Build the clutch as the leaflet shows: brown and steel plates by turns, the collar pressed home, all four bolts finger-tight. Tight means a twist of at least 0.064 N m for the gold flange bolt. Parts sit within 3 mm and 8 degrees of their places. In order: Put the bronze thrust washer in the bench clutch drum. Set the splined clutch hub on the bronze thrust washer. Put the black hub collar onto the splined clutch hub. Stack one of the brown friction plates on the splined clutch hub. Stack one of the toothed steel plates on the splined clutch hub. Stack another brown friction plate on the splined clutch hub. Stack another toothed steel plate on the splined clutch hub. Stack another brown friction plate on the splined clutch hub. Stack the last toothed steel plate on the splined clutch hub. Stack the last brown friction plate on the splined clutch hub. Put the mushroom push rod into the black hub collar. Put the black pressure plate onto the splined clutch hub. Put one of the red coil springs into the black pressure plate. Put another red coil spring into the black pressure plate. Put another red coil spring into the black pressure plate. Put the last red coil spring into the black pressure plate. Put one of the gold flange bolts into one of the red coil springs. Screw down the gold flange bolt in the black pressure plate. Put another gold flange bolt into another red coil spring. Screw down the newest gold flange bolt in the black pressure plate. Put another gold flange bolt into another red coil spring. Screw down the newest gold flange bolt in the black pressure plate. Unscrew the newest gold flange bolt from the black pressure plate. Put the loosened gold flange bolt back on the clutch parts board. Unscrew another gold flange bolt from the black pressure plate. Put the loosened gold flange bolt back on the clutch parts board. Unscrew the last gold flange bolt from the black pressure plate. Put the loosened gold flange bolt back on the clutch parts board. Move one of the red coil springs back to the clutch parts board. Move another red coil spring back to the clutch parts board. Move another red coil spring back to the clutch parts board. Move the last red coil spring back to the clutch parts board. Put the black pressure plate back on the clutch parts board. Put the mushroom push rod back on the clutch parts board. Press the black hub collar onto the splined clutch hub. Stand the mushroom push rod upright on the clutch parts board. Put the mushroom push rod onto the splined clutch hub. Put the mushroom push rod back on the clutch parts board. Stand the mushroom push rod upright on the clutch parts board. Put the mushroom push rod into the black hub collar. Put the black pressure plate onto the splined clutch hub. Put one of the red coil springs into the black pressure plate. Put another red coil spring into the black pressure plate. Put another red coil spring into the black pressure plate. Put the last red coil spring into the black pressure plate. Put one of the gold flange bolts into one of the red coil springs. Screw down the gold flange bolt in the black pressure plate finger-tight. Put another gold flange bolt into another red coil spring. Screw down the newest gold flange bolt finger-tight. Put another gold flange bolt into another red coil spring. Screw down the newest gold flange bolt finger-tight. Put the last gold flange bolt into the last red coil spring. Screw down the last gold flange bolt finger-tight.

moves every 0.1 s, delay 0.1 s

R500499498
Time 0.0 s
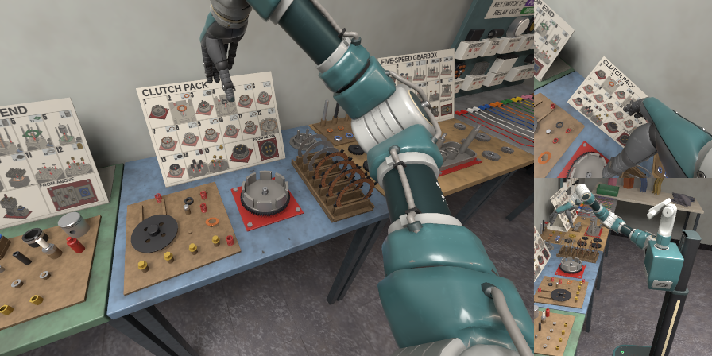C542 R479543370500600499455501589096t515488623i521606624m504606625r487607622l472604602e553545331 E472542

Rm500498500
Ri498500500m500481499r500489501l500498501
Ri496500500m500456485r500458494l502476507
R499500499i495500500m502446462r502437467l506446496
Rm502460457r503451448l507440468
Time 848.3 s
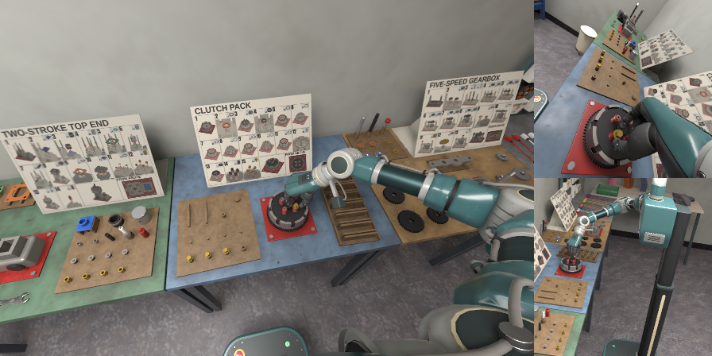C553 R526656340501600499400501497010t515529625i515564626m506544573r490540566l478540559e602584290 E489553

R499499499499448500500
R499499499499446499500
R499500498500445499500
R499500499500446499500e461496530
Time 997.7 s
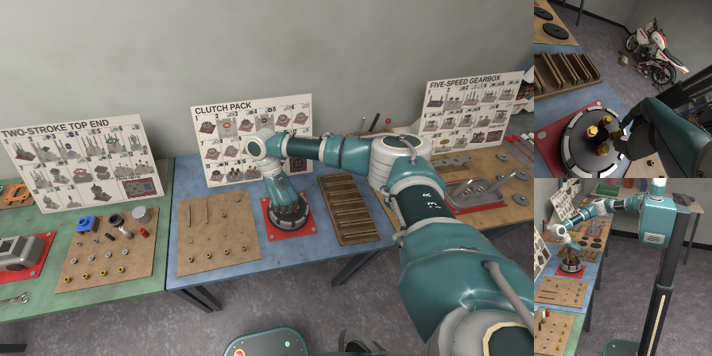C553 R518656338500600500553499415005t515532624i515561626m507544574r490540566l479539560e564580317 E489553

R499499499501518500500t500504500i501494500
R499499499501529500500t500501499i500498499
R499500499500541500500t501505498i501494497m500500499r500500499l500500499
R499500499500550501500t502509497i502490496m500500497r500500497l501500497
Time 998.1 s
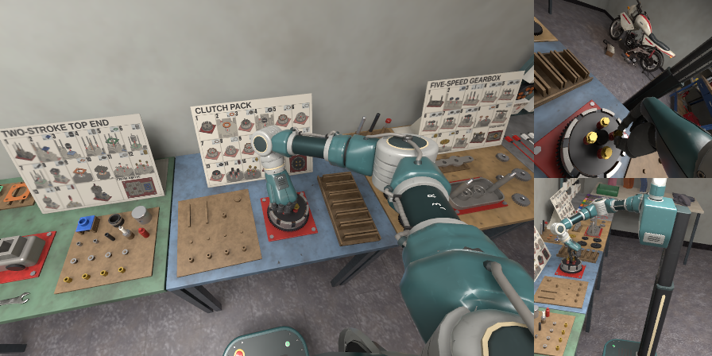C553 R518656338501600500530500404002t514534625i516558626m507544574r490540566l479539560e566581316 E489553

R499500499501555501500t502511497i502488496e534504485
R499500499501555501500m500500497r500500497l501501497
R499500499501555501500m500500497r500500497l501500497
R499500500501555501500m500500497l500500498e541500474
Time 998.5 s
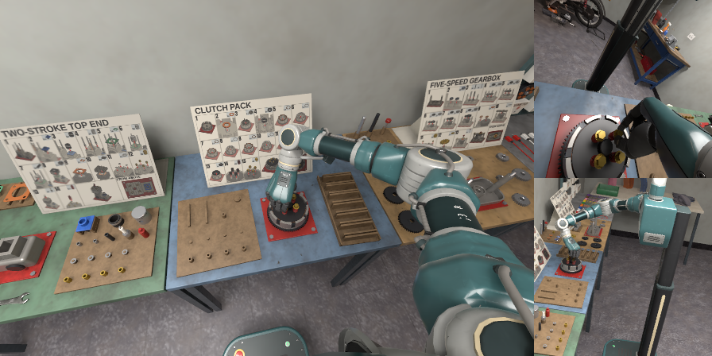C553 R517656338501600500445500417001t514535624i516557625m507544571r490540562l479540556e584583306 E489553

R499500500501556501500m500500497r500500497l500500498
R499500499501555501500
R499500499501548501500i502490496m500500497r500501497l500501498e530491477
R499500499501541500500
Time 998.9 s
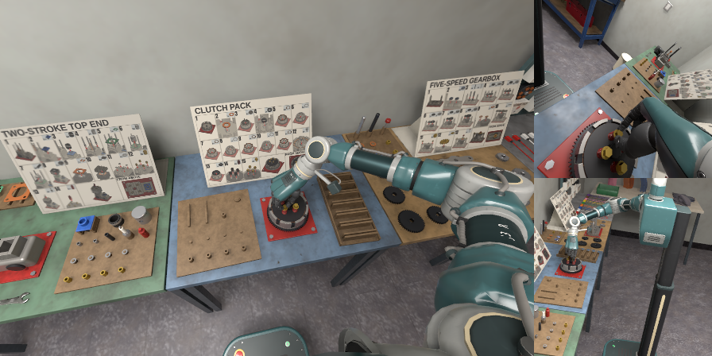C553 R517656339501600499401501483001t514535624i516557625m507544567r490540559l479540553e599581295 E489553

R499500499501538500500t502511497m500500497l500501498
R499500498501537501500m500500497r499501498e513500485
R499500498501535501500e510511482
R498500498500535501500e505524479
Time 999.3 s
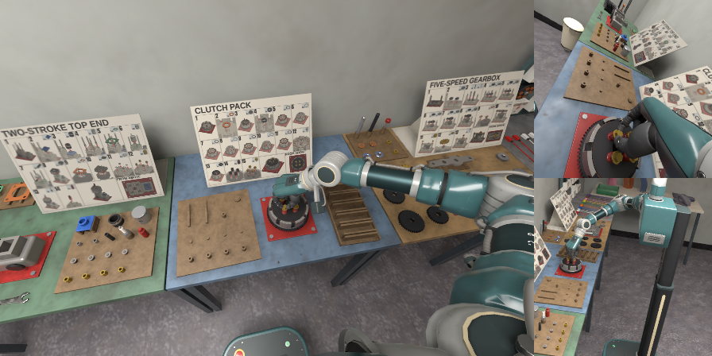C553 R517656339501600500407501538001t514535624i517557625m507544564r490541557l478541551e604581289 E489553

R498500498500539500500t503511497m500501499r500502499l500501500e500536475
R498499499501544500500e491548472
R498499499501549500500
R499499499501553500500
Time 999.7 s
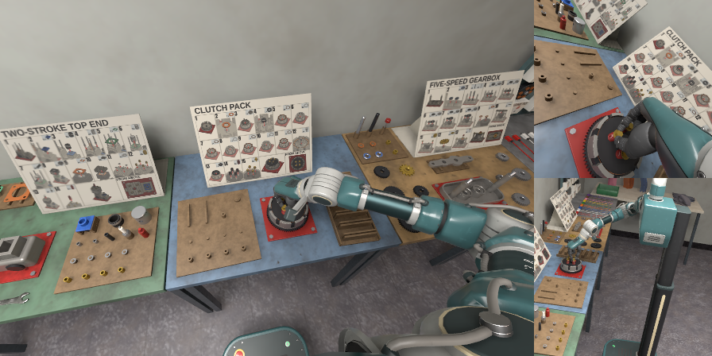C553 R517656339500600499438501578002t514534624i517557625m507545563r490543556l478542551e603593281 E489553

R498499499501555500500
R498499499501556500500
R498499499500556499500t505511496i501491497
R498499499500556499500
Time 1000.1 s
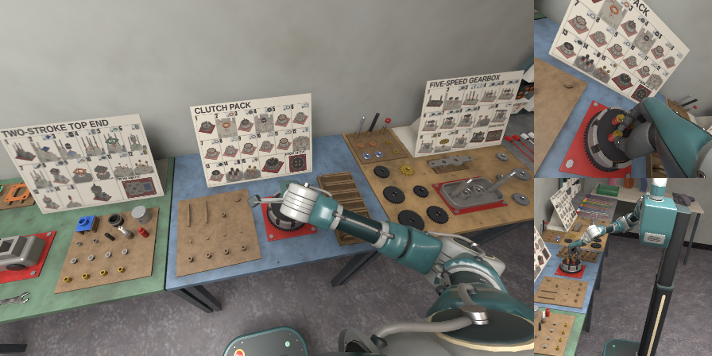C553 R517656339499600500523500597002t514534624i517557625m507545562r490543556l478542551e583616278 E489553

R498499498500544499500
R498499498500522499500
hold
hold
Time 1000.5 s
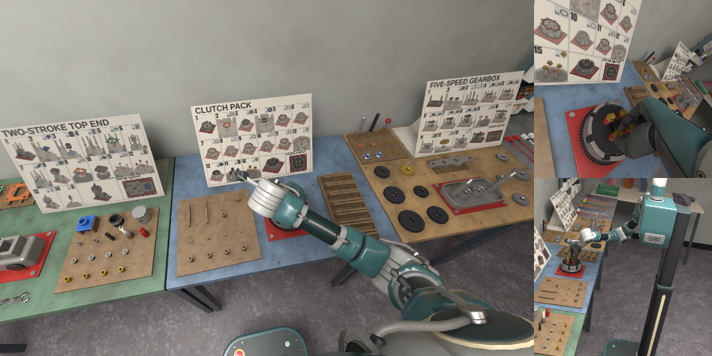C553 R518656339500600501567499574001t515535624i517557625m507545562r490543556l478542551e571623278 E489553

hold
R498499498499497500500t501505499i500495499
R499499498499491500500t499500500i500499500e512494502
R499499499499474500500t500499500i500501500
